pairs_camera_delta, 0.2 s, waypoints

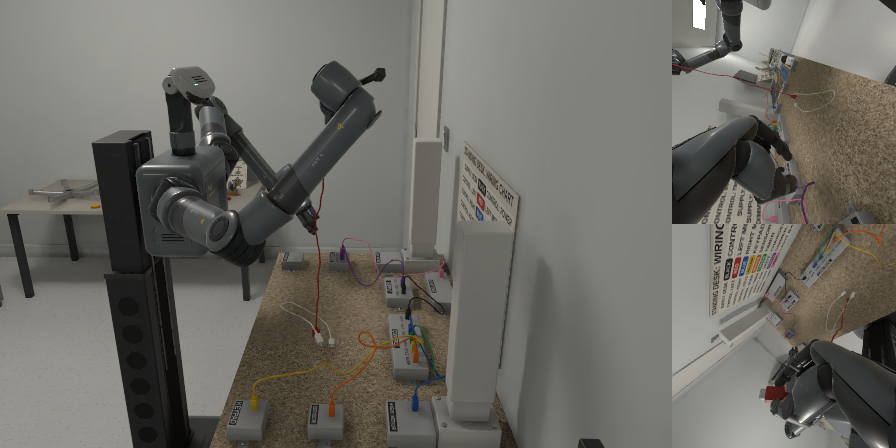R 17 -276 1195, -5 -56 83, 12 82 56, 7, tips 17 29 124, 25 59 125, 6 45 64, -14 43 56. L -75 15 1833, 55 82 16, 0 -19 98, 10, tips 17 -28 124, 25 -65 125, 6 -44 75, -13 -40 66. Base. Camera 808, 0 -94 -34

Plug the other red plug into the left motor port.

R: position x=+0 y=+0 z=+0 grip=-7 thumb thumb_x=+3 thumb_y=+10 thumb_z=-2 index index_x=-1 index_y=-10 index_z=-3 middle middle_x=+0 middle_y=+0 middle_z=+0 ring ring_x=+0 ring_y=+0 ring_z=+0 | L: position x=+0 y=+0 z=+0 grip=+1 thumb thumb_x=+0 thumb_y=+0 thumb_z=-1 index index_x=+0 index_y=+0 index_z=+0 middle middle_x=+0 middle_y=+0 middle_z=-1 ring ring_x=+0 ring_y=+0 ring_z=-1 | base forward=+0 left=+0 turn_left=+0.0
